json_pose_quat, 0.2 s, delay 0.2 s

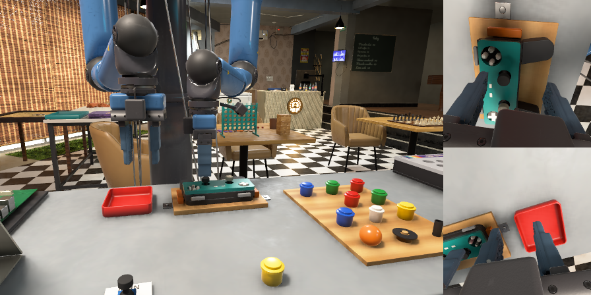R 402 -156 131, 0 0 -100, -28 -96 0, 42. L 350 -12 84, 0 0 -100, -96 27 0, 75. Base. Camera 964 -206 275, -91 35 -22, 36 93 1
{"right": {"position": [0.402, -0.156, 0.131], "rotation": [0.001, 0.990, -0.140, 0.001], "gripper": 0.042}, "left": {"position": [0.350, -0.012, 0.084], "rotation": [0.000, 0.603, -0.798, 0.000], "gripper": 0.075}, "base": [0.000, 0.000, 0.000]}

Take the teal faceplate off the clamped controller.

{"right": {"position": [0.401, -0.155, 0.131], "rotation": [0.002, 0.990, -0.140, 0.002]}, "left": {"position": [0.348, -0.011, 0.084], "rotation": [0.000, 0.603, -0.798, 0.001]}, "base": [0.030, -0.016, 0.071]}
